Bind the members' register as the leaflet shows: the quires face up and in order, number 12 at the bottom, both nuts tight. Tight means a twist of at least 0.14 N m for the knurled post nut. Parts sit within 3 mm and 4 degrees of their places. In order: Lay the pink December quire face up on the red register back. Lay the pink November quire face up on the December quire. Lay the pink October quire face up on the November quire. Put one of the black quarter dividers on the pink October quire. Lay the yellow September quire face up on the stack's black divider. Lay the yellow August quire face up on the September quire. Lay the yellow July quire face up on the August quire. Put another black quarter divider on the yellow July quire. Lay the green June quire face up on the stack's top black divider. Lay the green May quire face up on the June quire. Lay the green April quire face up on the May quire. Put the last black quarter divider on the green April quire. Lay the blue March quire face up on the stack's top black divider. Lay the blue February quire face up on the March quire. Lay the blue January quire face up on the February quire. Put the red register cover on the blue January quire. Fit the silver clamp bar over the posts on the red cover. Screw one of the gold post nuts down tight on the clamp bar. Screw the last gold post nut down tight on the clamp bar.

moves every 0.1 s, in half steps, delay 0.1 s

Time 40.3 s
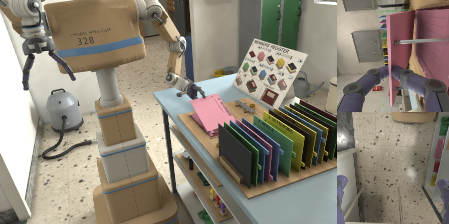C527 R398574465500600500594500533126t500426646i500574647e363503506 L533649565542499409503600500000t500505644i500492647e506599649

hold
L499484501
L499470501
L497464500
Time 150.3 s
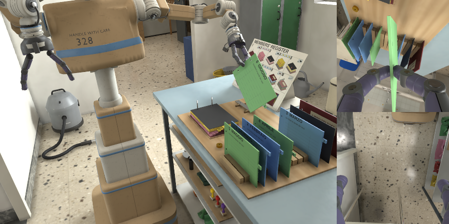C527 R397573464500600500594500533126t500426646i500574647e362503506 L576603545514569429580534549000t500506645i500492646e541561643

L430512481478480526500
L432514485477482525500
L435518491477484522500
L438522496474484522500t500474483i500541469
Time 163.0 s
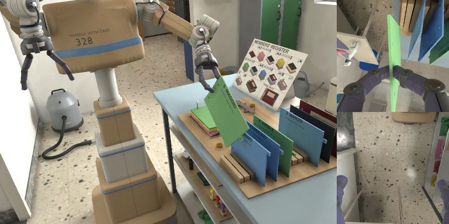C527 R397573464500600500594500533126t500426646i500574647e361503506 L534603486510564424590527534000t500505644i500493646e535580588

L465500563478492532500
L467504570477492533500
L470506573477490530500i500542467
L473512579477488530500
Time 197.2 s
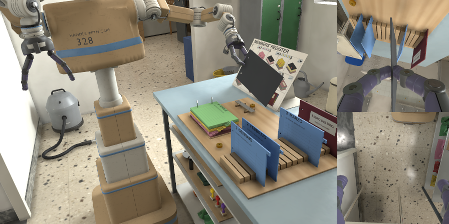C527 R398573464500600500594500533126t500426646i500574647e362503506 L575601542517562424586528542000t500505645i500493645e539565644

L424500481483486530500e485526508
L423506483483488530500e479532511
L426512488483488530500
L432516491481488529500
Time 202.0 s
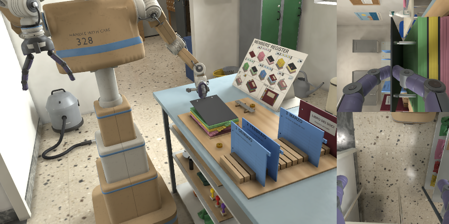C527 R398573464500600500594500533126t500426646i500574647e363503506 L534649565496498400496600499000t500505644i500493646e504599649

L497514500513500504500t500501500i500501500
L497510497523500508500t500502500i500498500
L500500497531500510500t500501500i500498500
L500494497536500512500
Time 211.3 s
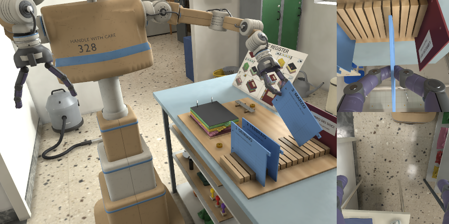C527 R410573429500600500594500534126t500426646i500574647e374503470 L601616496523569432595500532000t500505644i500495645e558562592

L495448509
L495462509
hold
hold
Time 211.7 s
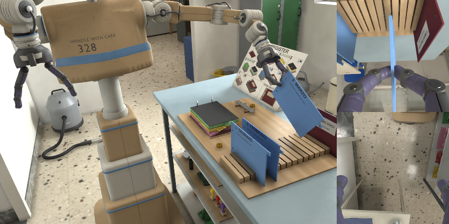C527 R410573429500600500594500533126t500426646i500574647e374503470 L601608497523569432595500532000t500506644i500494645e559555594

L496496504
hold
hold
hold
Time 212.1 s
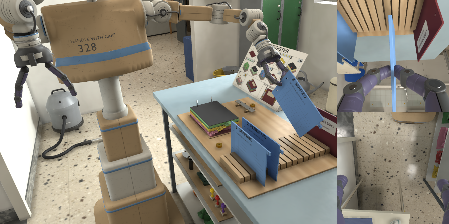C527 R410573429500600500594500533126t500426646i500574647e374503470 L601608497523570432595500532000t500507645i500493646e559555594

L495494506
hold
hold
hold
B496500500
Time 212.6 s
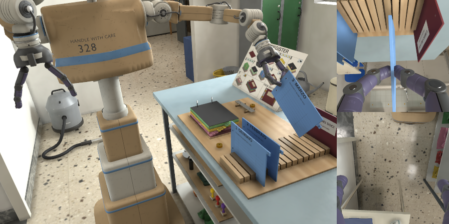C527 R410573429500600500594500533126t500426646i500574647e374503470 L600608497523570432595500532000t500507645i500493646e559555594

B485500500
L495494509 B470500500
B456500500
B447501500
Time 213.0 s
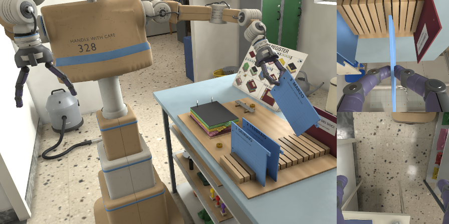C527 R408574433500600501594500534126t500426646i500574647e371502476 L599608501523570432595500532000t500507645i500493646e557554600

B443501500
B445500500
B453500500
B466500500
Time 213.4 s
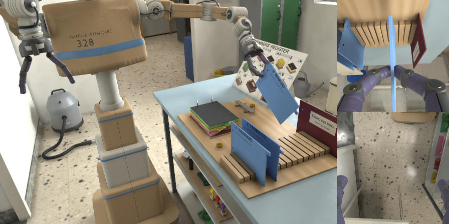C527 R400573457500600500594500534126t500426646i500574647e364503498 L591608525523569432595500532000t500507645i500493646e550554621

B482500500
hold
hold
hold
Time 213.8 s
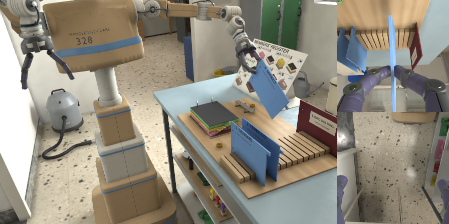C527 R397573465500600500594500533126t500426646i500574647e362503506 L588608534523569432595500532000t500507645i500493646e547555630

hold
hold
hold
hold
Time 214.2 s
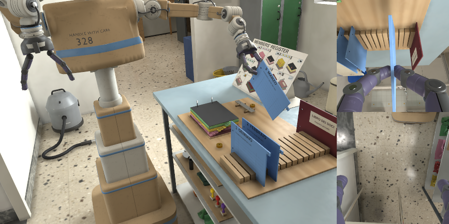C527 R397573465500600500594500533126t500426646i500574647e361503506 L588608533523570432595500532000t500507645i500493646e547554630

hold
L498480487499498501500
L496464472497496503500
L483456460493492510500
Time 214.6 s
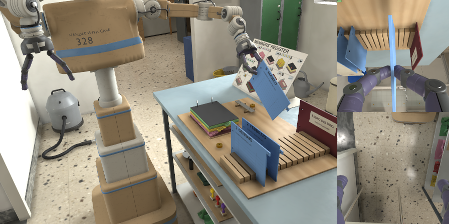C527 R397573465500600500594500533126t500426646i500574647e361503506 L588607531523570432595501532000t500507645i500493646e547555629

L469458454491488519500
L459468459488484524500
L454480470485482527500
R496498504 L450492483485482527500
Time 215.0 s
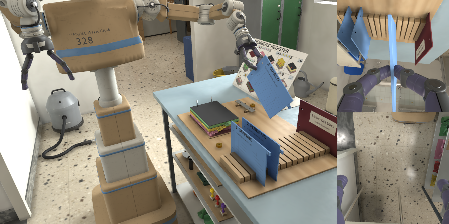C527 R397573464500600500594500533126t500426646i500574647e361503506 L582599521520568429590517541000t500507645i500493646e547560621

L449498490484480526500
L445504495484480526500
L441508499481480526500
L439512506481482526500
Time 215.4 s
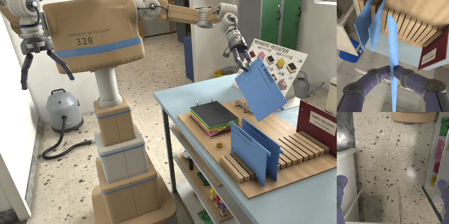C527 R397573465500600500594500533126t500426646i500574647e361503506 L573600519518564425579536550000t500507645i500493646e546563623

L437516512480482525500t500473483i500540469
L437518518478482523500
L436522525478482523500
L439526530478482523500
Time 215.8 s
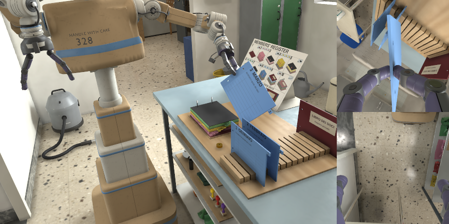C527 R397573465500600500594500533126t500426646i500574647e361503506 L560603520518556419563556553000t500506645i500493646e541572631

L442528536477482522500
L445530541474484522500
L448530544472486521500
L449532551472486521500
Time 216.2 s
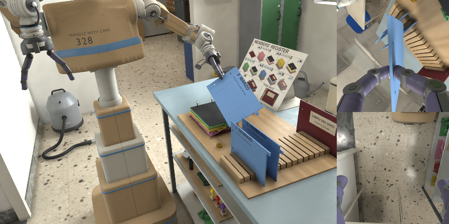C527 R397573465500600500594500533126t500426646i500574647e362503506 L548609527520545413545574549000t500506645i500493646e526588643

L455534554472486521500
L458536557471486519500
L462536558469488518500i500541467
L469534559469490518500
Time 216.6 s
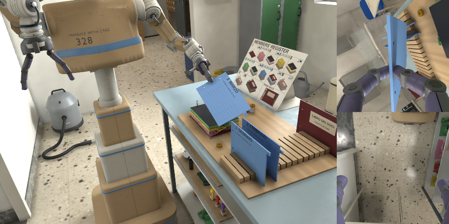C527 R397573465500600500594500533126t500426646i500574647e362503506 L539617538523531408528589537000t500506645i500493646e500597655

L472536562470492521500
L477536563470492521500
L481536564469492518500
L485536566471494517500
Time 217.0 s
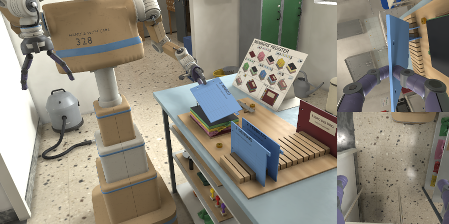C527 R397573465500600500594500533126t500426646i500574647e362503506 L534625551526514405512598518000t500506645i500493646e482597661

L487538567475496515500
L493532557482498510500
L497524541492498506500
L499512524
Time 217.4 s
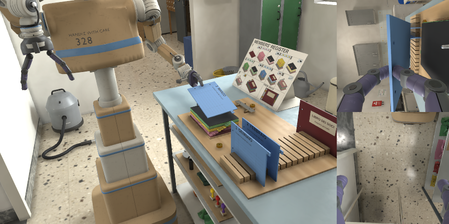C527 R397573465500600500594500533126t500426646i500574647e362503506 L532632564529501404501600501000t500506645i500493646e475596662

L497502509497500500500
hold
hold
hold
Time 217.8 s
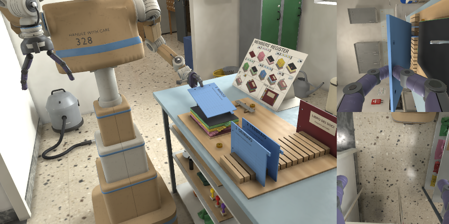C527 R397573465500600500594500533126t500426646i500574647e362503506 L532634567530500404500600500000t500506645i500492646e475596662

Lt500474484
L500496500
L500496497
hold
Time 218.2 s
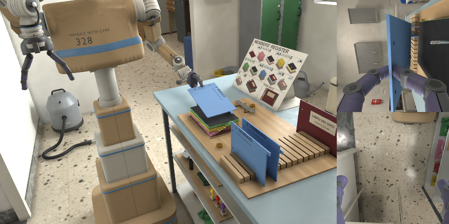C527 R397573465500600500594500533126t500426646i500574647e362503506 L532634567529500404500600500000t500506645i500492646e475596662

hold
hold
L503506497500506500500
L510514493499510501500
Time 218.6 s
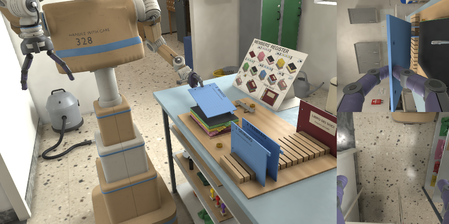C527 R397573465500600500594500533126t500426646i500574647e362503506 L532634566529500404500600500000t500506645i500492646e475596662

L508518494
L503520500500502500500
L499530501
L497538500
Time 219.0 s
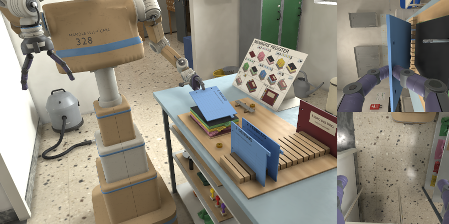C527 R397573465500600500594500533126t500426646i500574647e362503506 L534639565525500403499600500000t500506645i500492646e480598660

L497536500
L499526501
L497514503t500475485i500542466
hold
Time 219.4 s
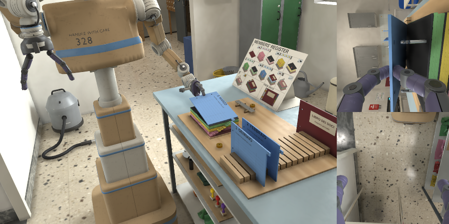C527 R397573465500600500594500533126t500426646i500574647e362503506 L533646565525499403499600499000t500506645i500493646e483601656

hold
hold
L499500499500500503500
L499504499500502503500
L499506499
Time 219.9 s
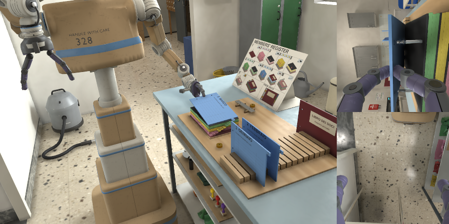C527 R397573465500600500594500533126t500426646i500574647e362503506 L533647565525500403499600500000t500506645i500493646e483601656

L499506501
L499504501
L497504500
hold
